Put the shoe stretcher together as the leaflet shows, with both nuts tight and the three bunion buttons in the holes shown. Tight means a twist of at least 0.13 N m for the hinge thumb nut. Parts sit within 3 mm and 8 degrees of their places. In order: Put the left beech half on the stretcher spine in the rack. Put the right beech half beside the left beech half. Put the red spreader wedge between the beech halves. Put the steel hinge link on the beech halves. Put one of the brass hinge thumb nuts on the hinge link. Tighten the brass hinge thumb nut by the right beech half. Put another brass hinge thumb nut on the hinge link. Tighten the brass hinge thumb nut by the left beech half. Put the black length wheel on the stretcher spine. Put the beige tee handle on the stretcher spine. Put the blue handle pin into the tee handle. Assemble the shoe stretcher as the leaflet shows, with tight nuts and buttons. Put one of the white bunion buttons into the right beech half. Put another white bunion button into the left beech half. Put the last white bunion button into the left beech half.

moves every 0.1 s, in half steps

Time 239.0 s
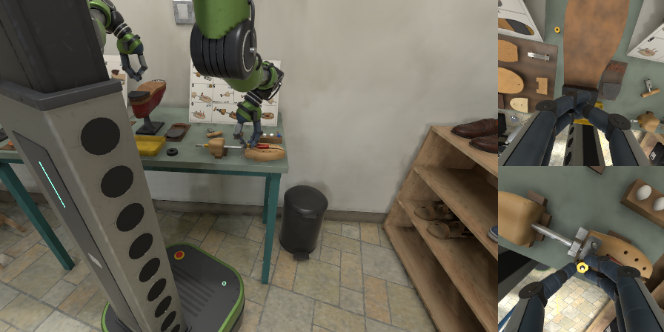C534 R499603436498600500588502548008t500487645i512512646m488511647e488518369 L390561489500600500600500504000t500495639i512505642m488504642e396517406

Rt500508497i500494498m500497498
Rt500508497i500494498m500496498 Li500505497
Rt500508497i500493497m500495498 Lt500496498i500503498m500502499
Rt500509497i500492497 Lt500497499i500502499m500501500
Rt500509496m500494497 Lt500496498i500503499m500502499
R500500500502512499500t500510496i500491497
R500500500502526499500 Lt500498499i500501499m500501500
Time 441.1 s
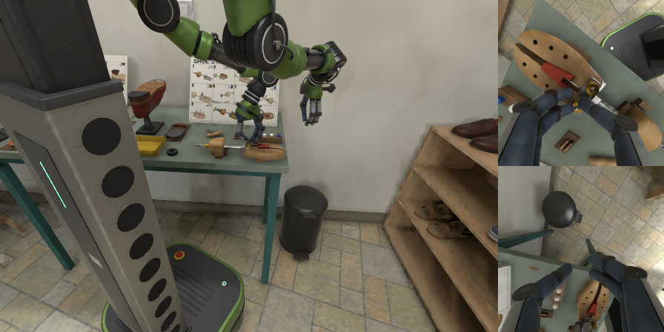C534 R556589458501600501529500404023t500479646i512519646m488519646e502516380 L501604443506600503411507454006t500504642i512478647m488484645e440504432

L497500503502518499500
L497500503502518499500
L497500503502518499500
L497500503500516500500
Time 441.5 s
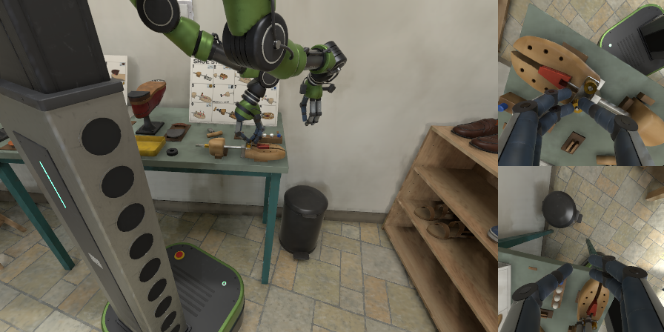C534 R556589459501600501529500404023t500479646i512519646m488519646e502516380 L501604443506600503407507464006t500504642i512478647m488484645e440504432

L497500503500516500500
L498500505502518499500
L498500505501518497500
L496500506501518497500
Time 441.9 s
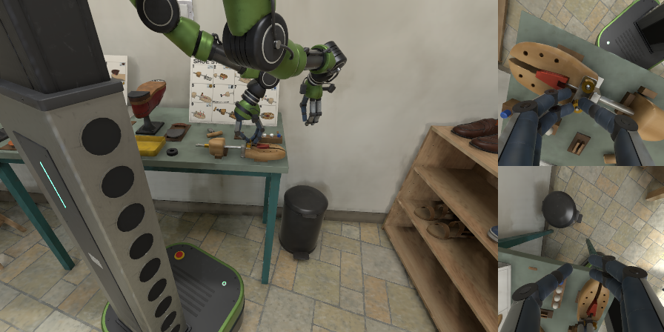C534 R556589459501600501529500404023t500479646i512519646m488519646e502516380 L501604443507600502404507474006t500504642i512478647m488484645e441504431

L498500505502516499500
L498500505502514499500
L498500505500510500500
L498500505500508500500
